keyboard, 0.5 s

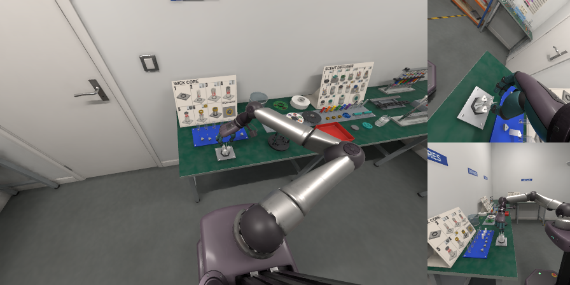R 65 619 490, -2 100 7, -98 -1 -17, 26, tips 15 26 125, 24 68 125, 6 67 125, -10 40 66, -22 39 60. Base. Head -9 52. Camera 1517, 0 78 62, 100 0 0

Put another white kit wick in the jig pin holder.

> a1 f4 w89 k2 q9 l1
